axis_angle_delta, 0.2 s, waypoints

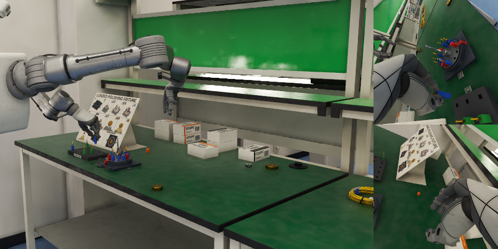R 661 -396 242, -5 8 -100, 75 66 2, 40, tips 14 23 134, 26 79 135, 7 79 135, -11 43 71. L 556 -56 110, 49 -9 -87, 3 100 -9, 0, tips 17 -38 133, 18 -60 135, 7 -49 68, -11 -46 60. Base. Camera -944 -1372 515, 86 47 -18, 48 -88 0

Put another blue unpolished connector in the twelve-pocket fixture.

right position: 0.0 0.0 0.0; gripper: 4.0; thumb: 0.0 -0.1 0.0; index: 0.0 0.0 0.0; middle: 0.0 0.0 0.0; ring: 0.0 0.0 0.0
left position: -2.0 -4.9 -0.7; rotation: 0.06 -0.07 1.00 5.5; thumb: 0.6 -3.9 -2.2; index: 0.8 3.9 -2.4; middle: 0.0 0.0 0.0; ring: 0.0 0.1 0.1
